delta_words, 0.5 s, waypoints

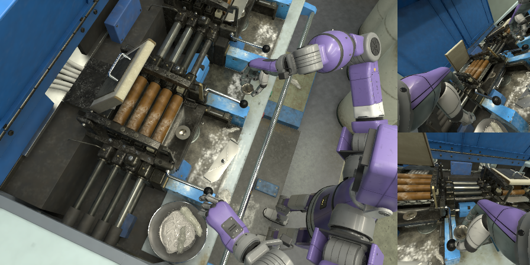R 153 861 508, -32 90 -30, -62 4 79, 24, tips 15 20 124, 15 72 125, 6 45 63, -10 43 56. L 21 795 102, -39 88 25, 52 44 -74, 42, tips 15 -7 124, 15 -86 126, 6 -43 74, -10 -40 66. Base. Camera 1067, -1 93 38, 100 1 0

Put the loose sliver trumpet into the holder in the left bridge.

R left 99 up 22 near 67 tipaway 1 cw 22 tipright 1 close 15t501510498i501490498m500500500r500500500 L right 0 tipaway 0 close 1t500500500i500500500m500500500r500500500 B500500500
